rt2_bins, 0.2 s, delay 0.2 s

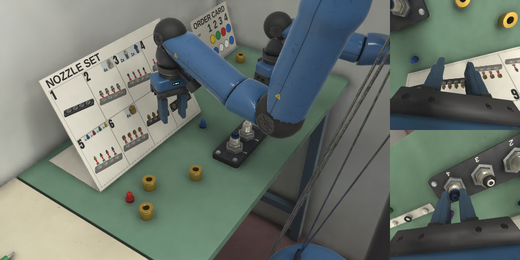R 330 -139 71, -1 0 -100, 26 97 0, 20. L 466 144 123, 0 0 -100, 47 88 0, 40. Base. Camera -109 891 812, 44 -65 -62, -82 -57 1

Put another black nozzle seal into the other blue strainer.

0 128 128 128 128 128 128 147 128 128 128 128 128 128 146 128 128 128
